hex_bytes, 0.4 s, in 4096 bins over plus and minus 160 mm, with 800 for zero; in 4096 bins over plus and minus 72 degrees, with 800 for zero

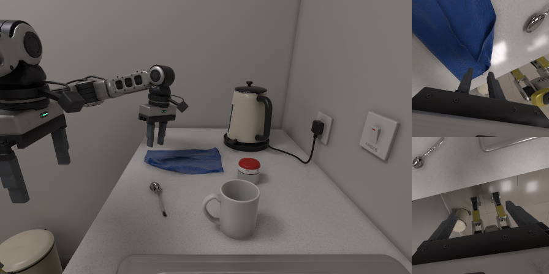R -274 214 352, 0 100 0, 2 0 -100, 110. L -156 295 695, -13 99 -9, -61 -15 -78, 32. Camera 1275, 1 37 93, 100 -2 0

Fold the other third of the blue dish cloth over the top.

80080080080080080000091B7678056EA82F816B57
